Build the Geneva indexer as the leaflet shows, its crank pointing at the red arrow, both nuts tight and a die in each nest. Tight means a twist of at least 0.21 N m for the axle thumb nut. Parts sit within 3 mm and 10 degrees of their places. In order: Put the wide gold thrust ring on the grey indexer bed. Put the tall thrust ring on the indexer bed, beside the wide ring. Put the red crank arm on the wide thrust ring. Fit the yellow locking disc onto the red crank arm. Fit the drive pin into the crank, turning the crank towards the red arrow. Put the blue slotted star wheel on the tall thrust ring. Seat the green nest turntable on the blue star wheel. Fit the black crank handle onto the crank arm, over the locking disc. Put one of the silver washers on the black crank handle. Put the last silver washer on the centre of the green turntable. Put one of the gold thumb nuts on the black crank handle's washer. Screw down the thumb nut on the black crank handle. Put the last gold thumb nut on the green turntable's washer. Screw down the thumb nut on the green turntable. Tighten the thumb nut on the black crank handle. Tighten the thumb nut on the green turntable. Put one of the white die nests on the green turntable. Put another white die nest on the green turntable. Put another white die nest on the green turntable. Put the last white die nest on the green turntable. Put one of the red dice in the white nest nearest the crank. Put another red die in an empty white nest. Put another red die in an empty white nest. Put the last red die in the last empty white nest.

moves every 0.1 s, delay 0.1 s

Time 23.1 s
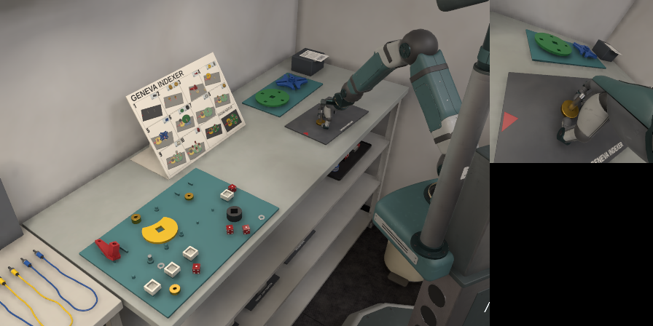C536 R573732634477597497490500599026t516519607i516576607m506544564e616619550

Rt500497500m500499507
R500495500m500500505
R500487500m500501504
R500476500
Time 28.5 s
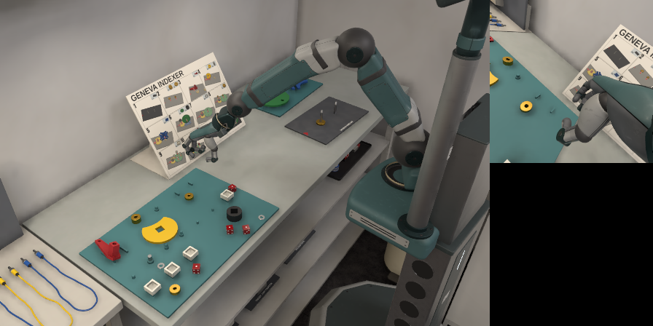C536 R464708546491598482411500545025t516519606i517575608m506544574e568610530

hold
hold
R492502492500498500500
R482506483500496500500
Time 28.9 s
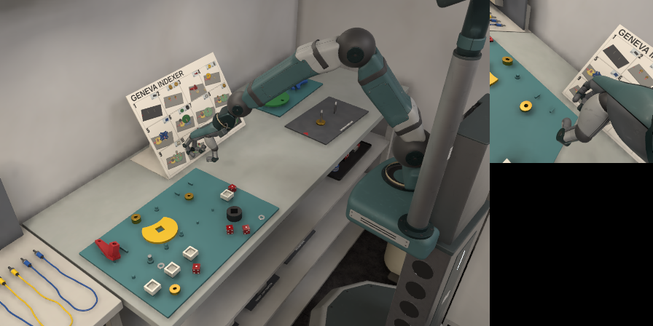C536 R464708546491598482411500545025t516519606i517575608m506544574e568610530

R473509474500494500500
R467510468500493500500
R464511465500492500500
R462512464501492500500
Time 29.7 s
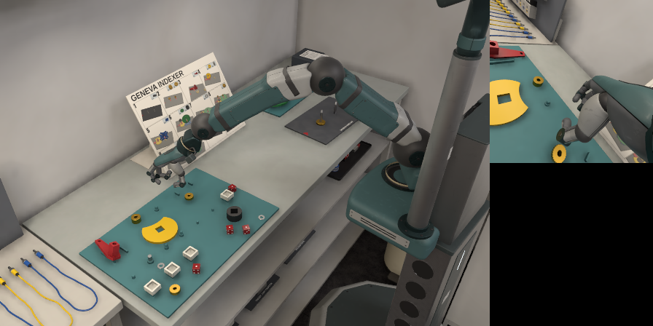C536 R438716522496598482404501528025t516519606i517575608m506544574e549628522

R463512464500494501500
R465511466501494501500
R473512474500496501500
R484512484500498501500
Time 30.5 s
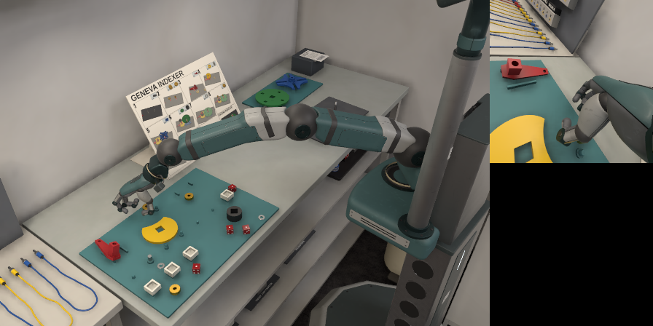C536 R418725502497598483401500517025t516519606i517575608m506544574e535655515

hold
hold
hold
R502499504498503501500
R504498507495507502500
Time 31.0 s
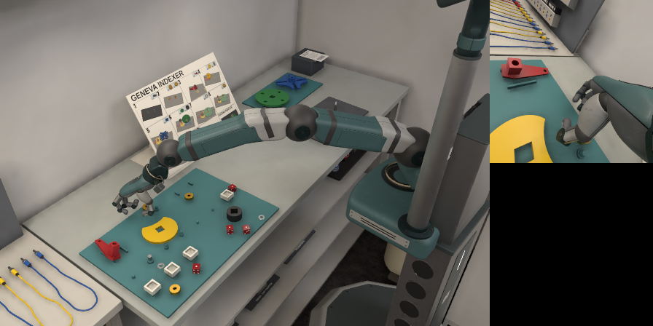C536 R418726502497598483401500517025t516519606i517575608m506544574e535656515

R506496510492511503500
R508497512491513504500
R509497514490514504500
R509497514489514504500
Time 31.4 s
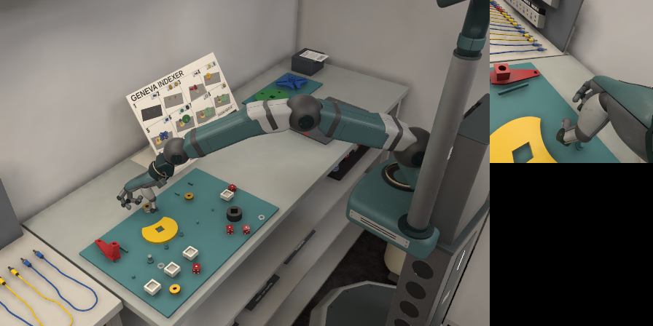C536 R420725506490596474405498531025t516519606i517575608m506544574e537648517

R508497514489514505500
R508498513489513504500
R507501511491511503500
R505505508494507503500
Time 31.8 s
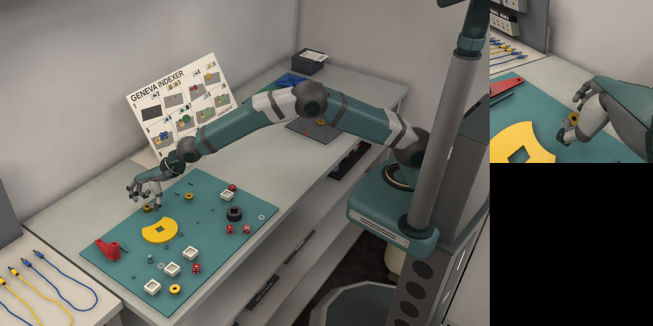C536 R422723510479591464412498548025t516519606i517575608m506544574e541640519

R502506505497504502500
R501505503
hold
hold
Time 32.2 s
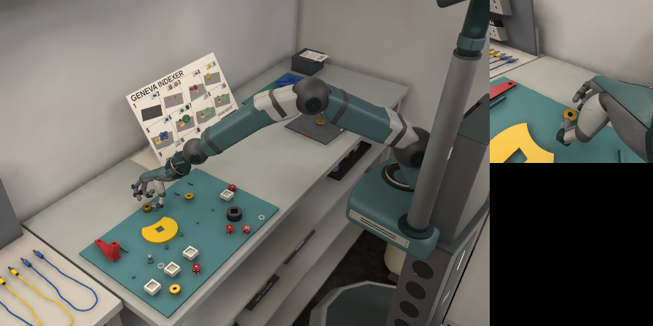C536 R424725513472587459417500556025t516519606i517575608m506544574e542639520

R500501500
hold
R500500500
hold
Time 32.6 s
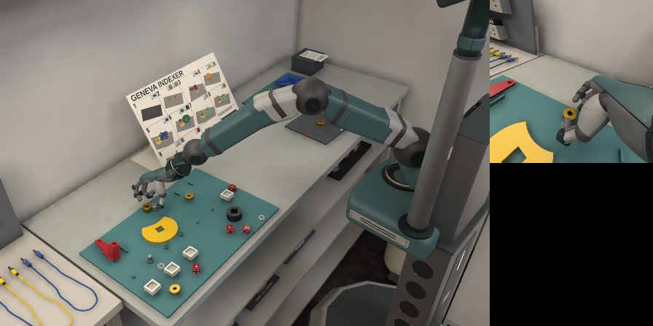C536 R424726513472587459417500556025t516519606i517575608m506544574e541639520

hold
hold
R500506500
R499511500
R499513500
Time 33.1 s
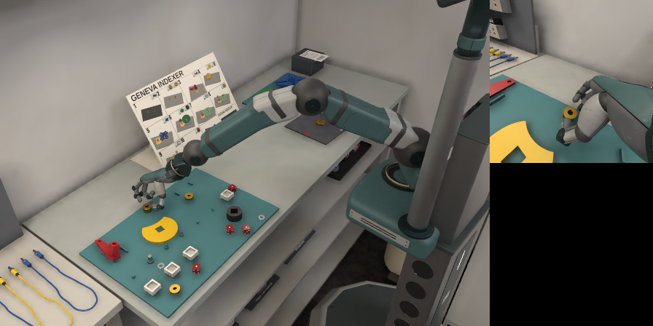C536 R424727513472587459417500556025t516519606i517575608m506544574e541639520

R500511500
R500508501
R500505501
hold
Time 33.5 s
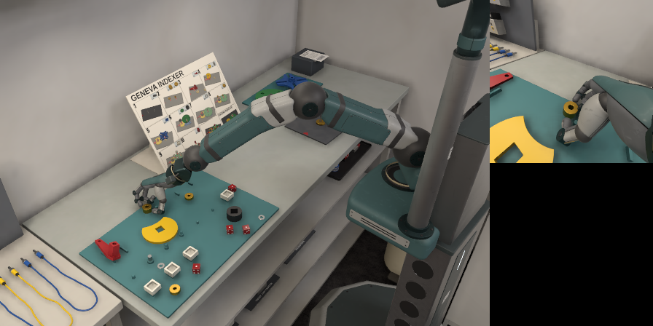C536 R424731513472587459417500556025t516519606i517575608m506544574e540642520

hold
Rt500505500i500494500
Rt501511500i501488500
Ri501488500
Rt501507500i501495500
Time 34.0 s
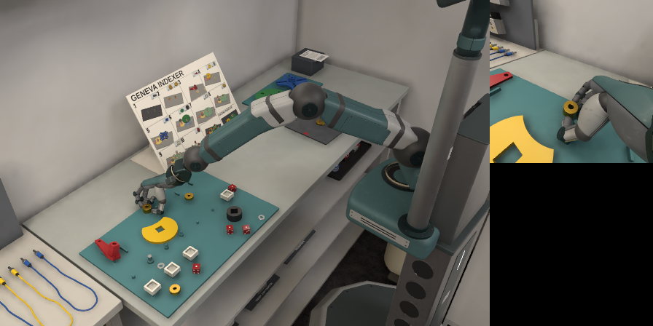C536 R424732513472587459417500556018t517523606i517569608m506544574e540642520

Rt499496500i500499499
Rt500498499i501497498m500500498
Rt500501498i501494497m500500497
Ri501495498m500500497
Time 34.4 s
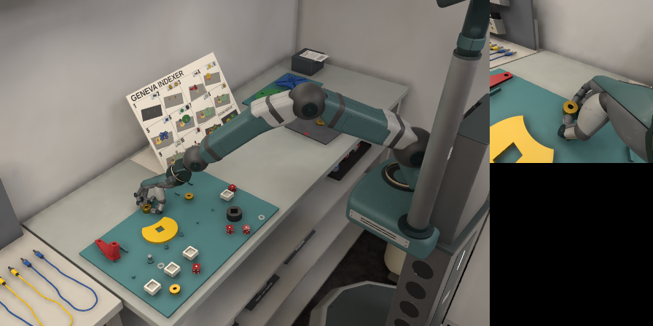C536 R424732513472587459417500556015t517525607i518565608m506544574e540642520

Rt501506498i501494498m500500497
Rt500506498i501493498m500500497
Rm500500497
R500500500m500500497
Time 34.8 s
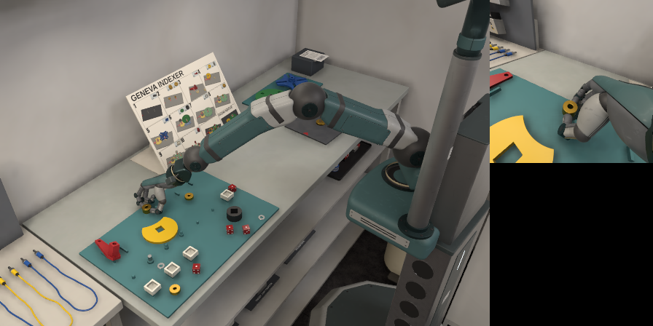C536 R424732513472587459417500556013t518526607i518564608m506544570e540642520

Ri501492497m500500497
R500499500t500505497m500500497
R500494500m500500497
R501486501i502491496
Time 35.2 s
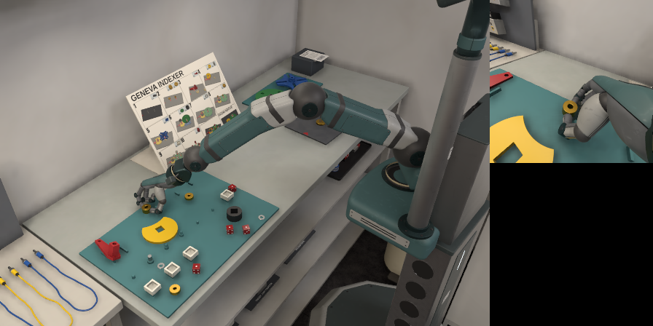C536 R424732513472587459417500556012t518527607i517565608m506544566e540642520

R507470505500501500500m500501498
R515459512500502500500
R526464522500504500500
R535479530500505499500
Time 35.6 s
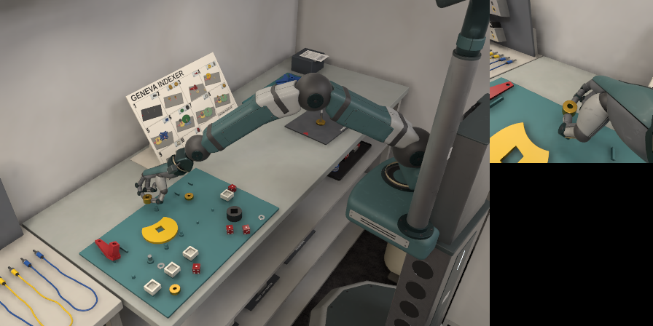C536 R427721516471587459418499557013t518527607i518565609m506545563e544634521

R540491534500506499500
R543496535500506499500
R544499536500507500500
R543500537500507500500
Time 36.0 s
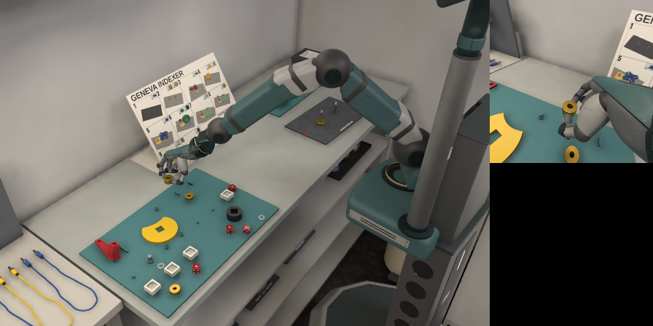C536 R443715529468587461423500564013t518527607i518565609m506545563e556620526

R543500537500507499500
R543499537500507499500
R543499537500508499500
R543500537500508499500
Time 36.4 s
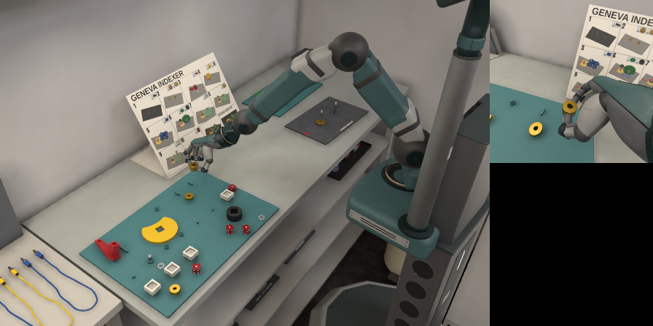C536 R461714544464586465430499572013t518527607i518565609m506545563e566612530

R543500537500509499500
R543500538500509499500
R544500538500510500500
R544500538500510500500
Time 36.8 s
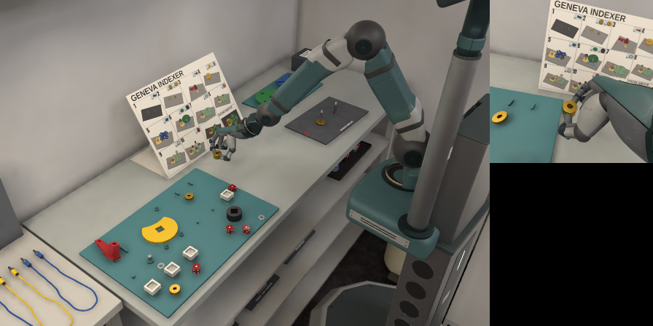C536 R478714559460587470440500580013t518527607i518565609m506545563e576606534

R544500538500511499500
R544499538500511499500
R543499538500511500500
R544500538501512500500
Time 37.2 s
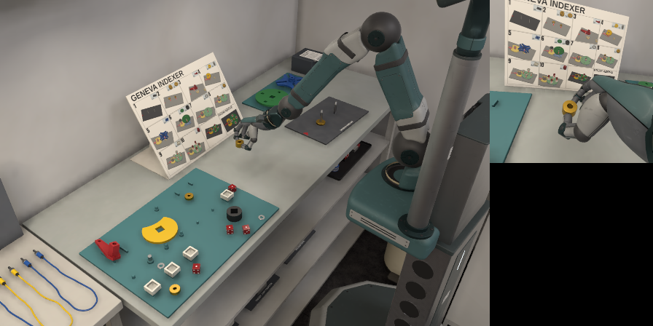C536 R496713574456586476453500588013t518527607i518565609m506545563e586602536

R544500538500512499500
R544499538500512499500
R545500538500513499500
R545500539500513500500
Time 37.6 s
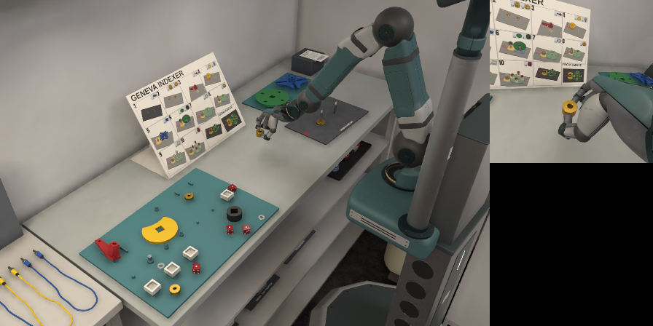C536 R514713589452587484469500595013t518527607i518565609m506545563e593600538

R545500539500514500500
R545499539501513499500
R546499538501513499500
R545499538500514499500
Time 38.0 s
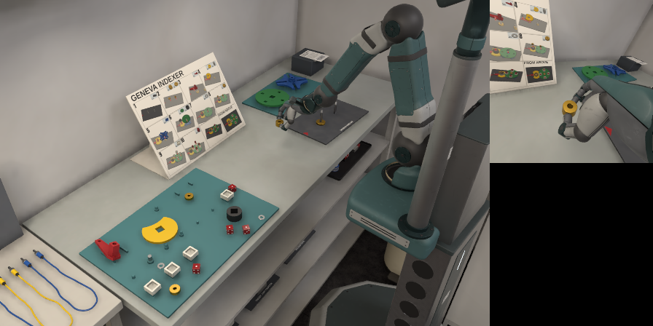C536 R530713602450586493485500599013t518527607i518565609m506545563e599599539

R545499539500514500500
R546499539501514500500
R546500538500513499500
R546500538500513499500
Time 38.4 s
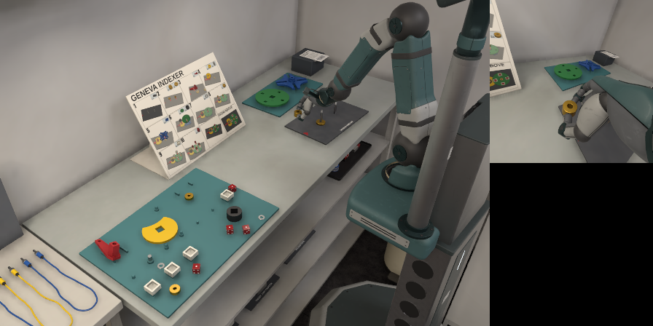C536 R550712619450586504507500600013t518527607i518565609m506545563e603598542

R546500538500513499500
R546499538501513500500
R546499538501512500500
R547500538500512499500
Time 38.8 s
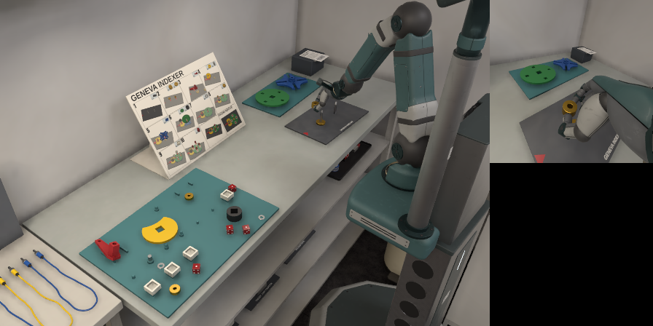C536 R567712635452587513525500597013t518527607i518565609m506545563e607600547

R546500538500511499500
R544501535501510499500
R531507524501507500500
R517513512500504500500
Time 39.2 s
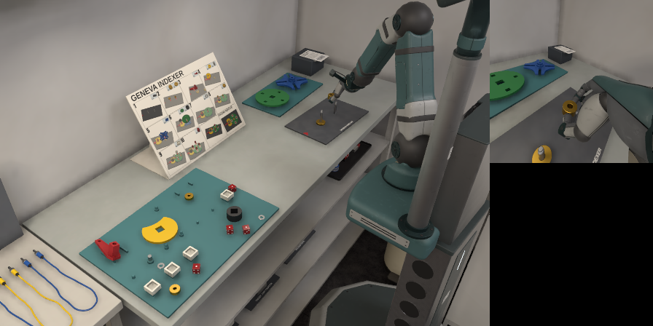C536 R585712650455587520540500592013t518527607i518565609m506545563e610602554

R507512504
R504507502
hold
R501501500
